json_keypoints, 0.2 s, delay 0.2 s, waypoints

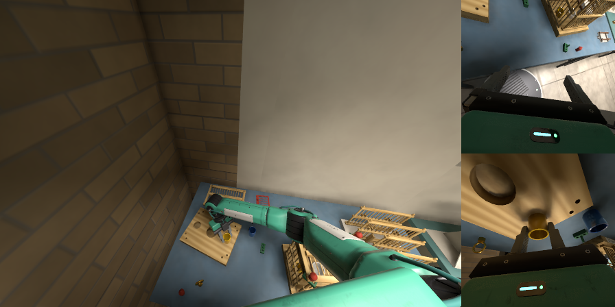R 461 -50 60, -39 -19 -90, 43 -90 1, 39. L 114 16 168, 30 -66 -69, -70 -64 32, 110. Base. Head -10 40. Camera 137 -14 891, 75 -13 -65, -17 -98 0
{"right": {"points": [507.3, -27.6, 168.0, 448.4, -23.6, 59.5, 473.4, -76.7, 59.8]}, "left": {"points": [78.5, 95.4, 250.0, 68.7, -26.0, 188.5, 159.3, 57.3, 146.8]}, "base": [0.0, 0.0, 0.000], "head": [-0.176, 0.700]}

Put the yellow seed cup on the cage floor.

{"right": {"points": [507.4, -28.0, 156.1, 445.3, -16.8, 47.5, 476.5, -83.5, 47.8]}, "left": {"points": [78.1, 94.3, 250.3, 69.1, -27.0, 188.3, 159.0, 57.2, 146.8]}, "base": [0.0, -0.3, 0.000], "head": [-0.176, 0.711]}
